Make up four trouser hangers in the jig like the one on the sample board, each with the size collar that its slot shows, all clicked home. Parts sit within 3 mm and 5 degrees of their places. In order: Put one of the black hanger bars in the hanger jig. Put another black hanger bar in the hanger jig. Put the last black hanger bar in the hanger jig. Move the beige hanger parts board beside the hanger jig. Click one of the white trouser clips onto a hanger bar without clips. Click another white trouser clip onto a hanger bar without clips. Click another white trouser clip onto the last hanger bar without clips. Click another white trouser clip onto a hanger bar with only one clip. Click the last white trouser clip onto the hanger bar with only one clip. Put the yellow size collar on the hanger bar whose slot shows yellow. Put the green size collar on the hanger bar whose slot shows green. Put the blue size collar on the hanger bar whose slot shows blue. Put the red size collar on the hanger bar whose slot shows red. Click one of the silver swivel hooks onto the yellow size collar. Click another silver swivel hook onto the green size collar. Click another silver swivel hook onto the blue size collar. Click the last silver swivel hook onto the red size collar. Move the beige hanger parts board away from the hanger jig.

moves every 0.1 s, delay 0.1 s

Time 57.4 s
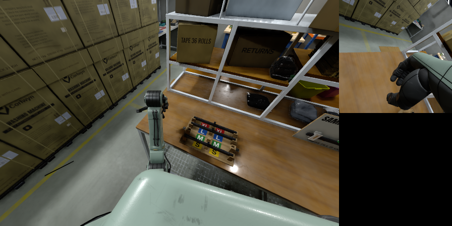C548 R480643379524597505487498599031t519531649i531581650m508581650r487548580e481654296 E425548

R448494503500489501500
R448494503500489501500
R449493502500488500500
R450493501501488500500
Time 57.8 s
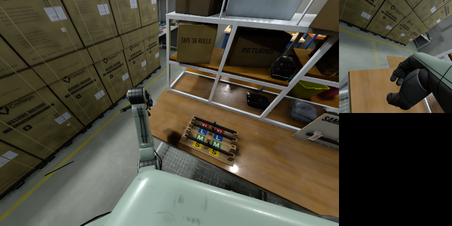C548 R457640380523597508470499595031t519531649i531581650m508581650r487548580e471651299 E425548

R450494501501489501500
R449495501500490501500
R450495500500491501500
R451494500500492501500
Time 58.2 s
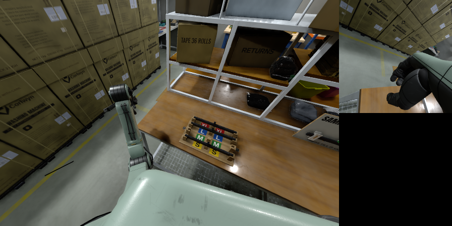C548 R434638381521597512455498590031t519531649i531581650m508581650r487548580e461647300 E425548

R453494501500493501500
R455495501500495501500
R460498500
R468499499501499501500
